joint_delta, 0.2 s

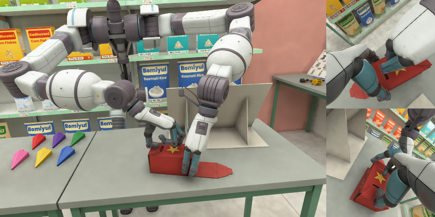R joints 87 20 -87 92 71 -44 -4, 659 205 82, 3 9 -100, 26 96 10, 27, tips 24 25 133, 25 91 135, 9 54 93. L joints 112 54 -121 93 98 -44 20, 681 289 56, -43 -8 -90, -86 32 39, 98, tips 22 1 154, 30 -117 155, 6 -118 155. Torso joints 505. Base. Camera 1286 174 463, -94 4 -34, 7 100 -6

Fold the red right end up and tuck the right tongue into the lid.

R497499500495501504496501t501498501i499500500m500500499 L499498501496505496495485t500478501i500514501m500507500 B500500500
